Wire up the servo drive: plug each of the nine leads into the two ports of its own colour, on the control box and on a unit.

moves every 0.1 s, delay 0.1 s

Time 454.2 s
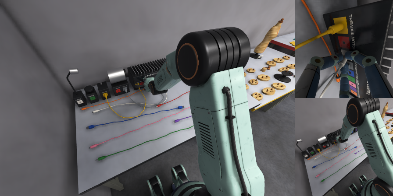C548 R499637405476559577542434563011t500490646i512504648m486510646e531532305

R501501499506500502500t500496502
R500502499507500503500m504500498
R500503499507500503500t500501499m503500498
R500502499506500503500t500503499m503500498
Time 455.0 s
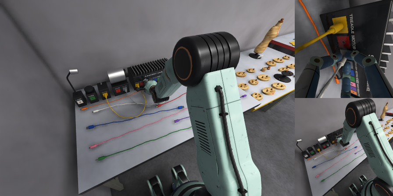C548 R500637405473545585547428552011t500487647i512504648m493512641e530535308

hold
hold
Rt500503499
R500500500501500500500
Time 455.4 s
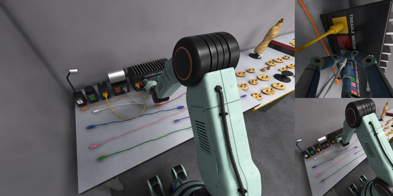C548 R500637405473544585547429552010t500490646i512504648m493514641e530535308

R500500501502500501500
R500501501502500501500
R500501501502500501500
R500501502503500501500
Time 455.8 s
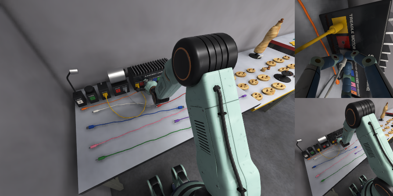C548 R500638405473542586548428550010t500490646i512504648m493514641e529536309

R499502502503500501500
R499502502502500501500
R498501502502500501500
hold
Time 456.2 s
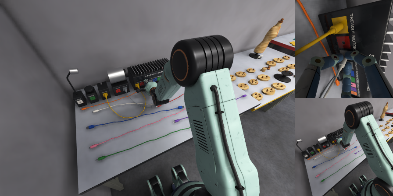C548 R499638406472539588549427548010t500490646i512504648m493514641e529537310

R499501501
hold
hold
R500500501
R500499501501500501500
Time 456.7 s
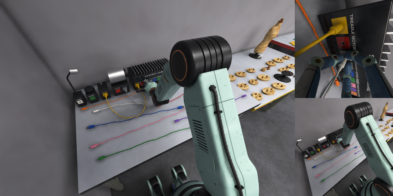C548 R499638406472538588549427547010t500490646i512504648m493514641e529538311

R500500502
hold
R500501502501500500500
R500502502t500497501
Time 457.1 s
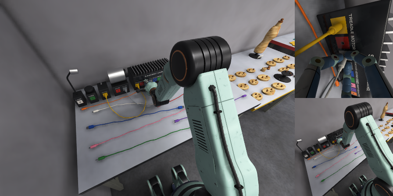C548 R499638406472537589550427546010t500490646i512504648m493514641e529538311

Rt500495502
R499501502501500501500t500494502
R498500501t500497501
Rt500501500
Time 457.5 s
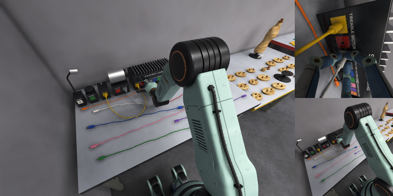C548 R499638406472535589550426545012t500486648i512504648m494512640e529539312

R498500501501499500500t500503499
Rt500503499
R499500501501500501500t500502499
R500500501
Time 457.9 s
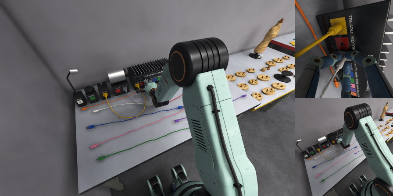C548 R499638406471534590550426544011t500487647i512504648m494512640e528539312

hold
R501500501501499500500
R501501501t500501500
R500502501501500501500t500502499
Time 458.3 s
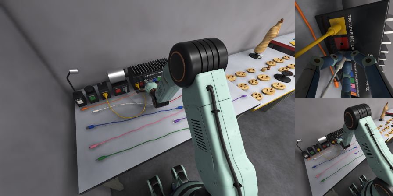C548 R499638406471532590551425543010t500488647i512504648m494512640e528540312

R499502501t500503499
R498502501501500500500
R498502501501500500500
R498501502t500501500
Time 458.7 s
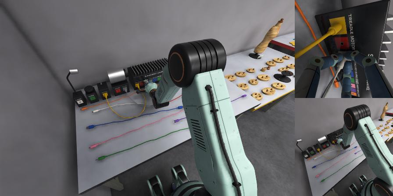C548 R499638406471531591551425542009t500489646i512504648m494513640e528541313

Rt500500501
R499500502501499501500t500498501
Rt500497500
R500501503
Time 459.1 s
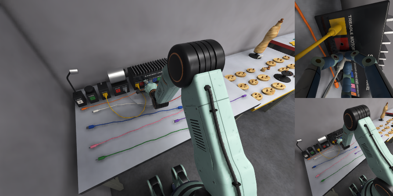C548 R499638406471530591552425541010t500489647i512504648m494513640e528541314

R500501503500500500500t500500499
Rt500501500
hold
Rt500501500
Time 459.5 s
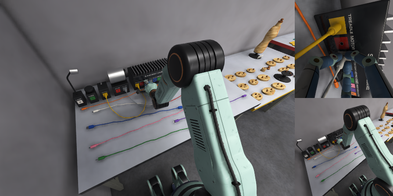C548 R499638407471529591552425541010t500488647i512504648m495512640e528541314

R499501502t500502500
R500500501
R501500499t500503499
R503500496499500501500
R504499492497500502500
R506497489494500503500t500502498
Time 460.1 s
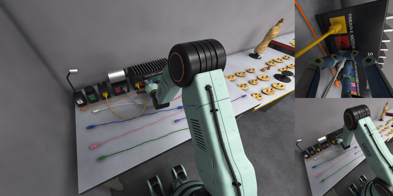C548 R500638405471530591553426542009t500489647i512504648m494512640e528541313

R507496489491501503500t500501498
R507496491490501504500t500499499
R507497492490501504500t500498501
R508497493491501504500
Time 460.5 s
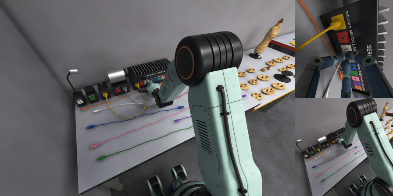C548 R503637400470540586557435550009t500490645i512504648m494511640e531535308

R509498493491502505500
R510500494491504506500t500500501
R511501494492505506500
R511501495493505505500
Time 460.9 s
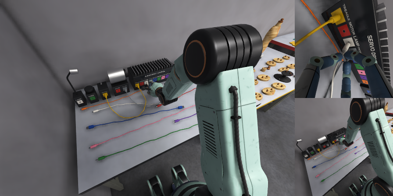C548 R507637397470549582564447555009t500488647i512504648m494511640e534531304

R512502496493506505500
R513503497494506505500
R513503497494505505500
R510502499495504504500
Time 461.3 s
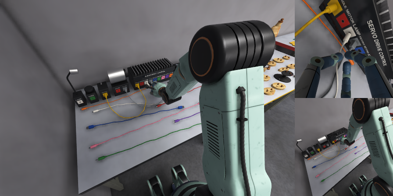C548 R512638396473554579573458554009t500488647i512504648m494511640e536529302

R509502500496503503500
R506502501498502502500
R503500501499501501500
hold
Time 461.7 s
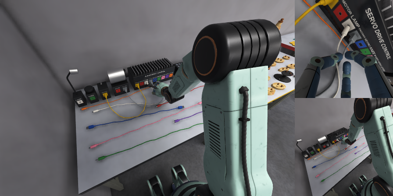C548 R516639395473557578576463553009t500489647i512504648m494511640e538528302

R501500500
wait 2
Rt500494500i507508499m493496505
hold
Ri508507499m493498505
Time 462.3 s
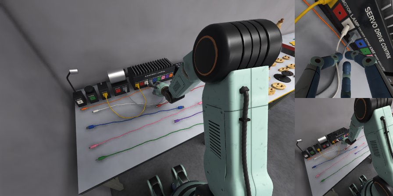C548 R516639395473557578577464553011t500487647i513505648m492511642e538528302

Ri507505500
hold
hold
hold
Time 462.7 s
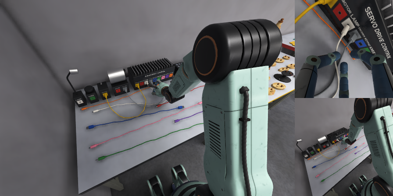C548 R516639395473557578577464553024t500483647i522513647m485509646e538528302

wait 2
R499499500
R498497501501499498500
R497495501502498496500
R496493500502497495500
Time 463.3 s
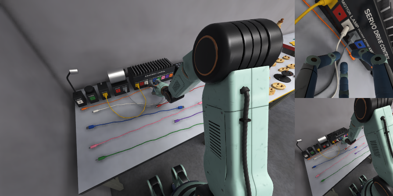C548 R516638396474557578575461553025t500483647i523513647m485509646e538528302

R494491500503496493500
R492490500505495492500
R490494501505495491500
R488497502505495491500
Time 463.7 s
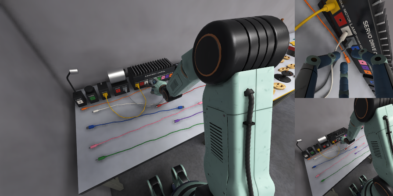C548 R513634396475555579567451556025t500483647i523513647m485509646e537526299

R487499503504496493500
R487500503503496494500
R487501504503496494500
R488501505503497494500
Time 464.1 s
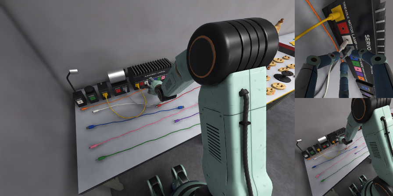C548 R507634397476554581557440557025t500483647i523513647m485509646e534527300

R490501507503497494500
R492502508503497495500
R495503507
R498503506
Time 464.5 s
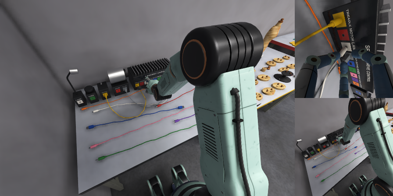C548 R503634400476552582550434556025t500483647i523513647m485509646e532529302

R500503504
R500502502
R500501501
hold
